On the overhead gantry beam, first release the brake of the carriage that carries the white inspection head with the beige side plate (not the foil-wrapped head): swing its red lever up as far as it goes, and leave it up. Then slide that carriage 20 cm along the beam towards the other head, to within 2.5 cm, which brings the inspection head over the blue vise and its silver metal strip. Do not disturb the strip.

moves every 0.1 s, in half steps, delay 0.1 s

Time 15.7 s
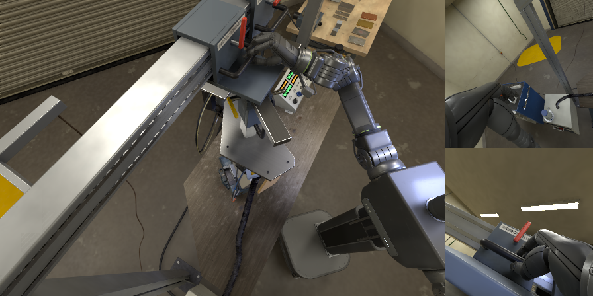C563 R513604368408536513466408519000t514533604i518544606m503539602r490539601l478555591e604657403 L561627173500600500597500523081t513510603i518411604m503410605r489410602l476412586e648622192

R508496508
R502496501
R499496494
R495496487
R491496482
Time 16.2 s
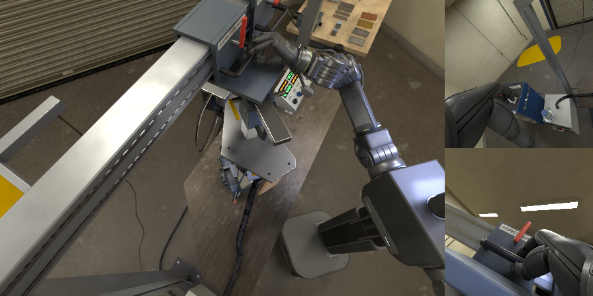C563 R513604368408536513467408520000t512532604i518543606m504539601r490538601l477555592e603655402 L562627175500600500597500523081t513510603i518411604m503410605r489410602l476412586e647622192

R490496478
R493496479t504531483m500499500r500499500l500496499
R497496486e490496494
hold
L505498503
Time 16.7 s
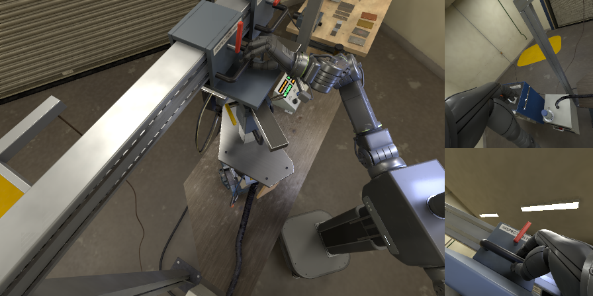C563 R510604364408536513467408520000t512532604i518543605m504539602r490537601l477555591e601653400 L562627174500600500597500523081t513510603i518411604m503410605r489410602l476412586e647622192

hold
hold
R510494508t501517493i499489495l500499500
R512494507t499500500i500499500m500499500r500499500l499500500
R516492506t500499500i500501500m500501500r500501500l500501500
R519490503t500501500
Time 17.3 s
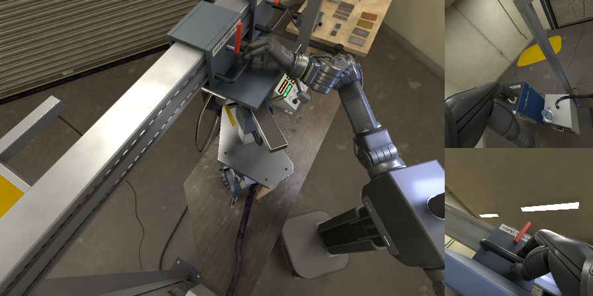C563 R510603363408536513467408520000t512530604i518544606m504538602r490537602l477555591e601653400 L562627174500600500597500523081t513510603i518411604m503410605r489410602l476412586e647622192

R528486497t500502499i500501500m500502500r500502500l500501500
R536482489t500504499i500498499m500499500r500499500l500499500
R552474478503500503500t500499499i500505499m500505500r499507501l500505500
R568468468506500509500t501503498i500507499m500503499r500508501l500502500
R584462456510500516500t502500498i500512496m500509499r500515500l500505500
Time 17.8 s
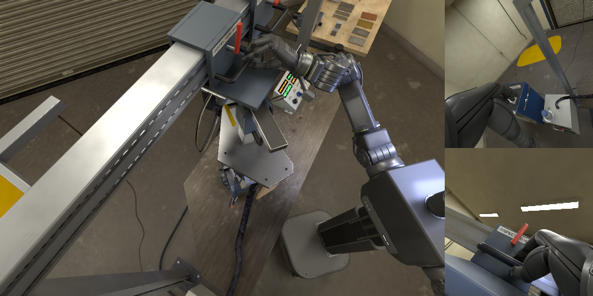C563 R514601362407536513467408520011t511523605i518547606m505546604r489545604l477558591e603651400 L561627175500600500597500523081t513510603i518411604m503410605r489410602l476412586e648622192

R584462449511500520500t501502499i500505499m499505501r500509498l500502500
R572468450514500523500t500494501i500506500m499509502r500510499l500507500
R559474458514500523500t500489501i500508501m499511501r500508499l500509500 L494502500
R547482467511500520500t500484501i500513501m500516501r500510500l500515500
R540486477508500514500t500482500i500516500m500517500r500516500l500516498
